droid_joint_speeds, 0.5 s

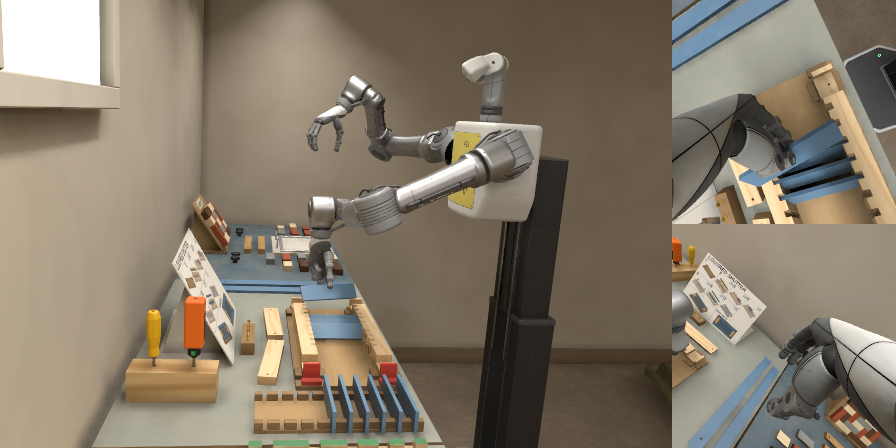R joints 40 77 -2 139 83 -97 51, 503 -324 1365, 0 0 -100, 98 21 0, 62, tips 12 12 134, 25 90 136, 6 89 136, -11 90 131. L joints 64 23 -80 99 67 -86 11, 513 13 971, -15 63 -76, -15 75 65, 3, tips 17 -41 134, 26 -60 136, 7 -61 135, -12 -47 60. Torso joints 906. Base. Camera 748 1664 1475, -14 -97 -18, -99 14 6

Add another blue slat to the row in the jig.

[0.01, 0.00, -0.01, 0.00, 0.00, 0.00, 0.01, 0.40, 0.000, 0.000, 0.000, 0.000, 0.000, 0.000, 0.000, 0.000, 0.000, 0.000, 0.000, 0.000, 0.07, -0.34, -0.12, -0.33, 0.06, -0.05, -0.24, 1.00, 0.000, -0.002, 0.000, 0.000, 0.000, 0.000, 0.000, 0.000, 0.000, 0.000, 0.000, 0.000, 0.000, 0.000, 0.000, 0.000]
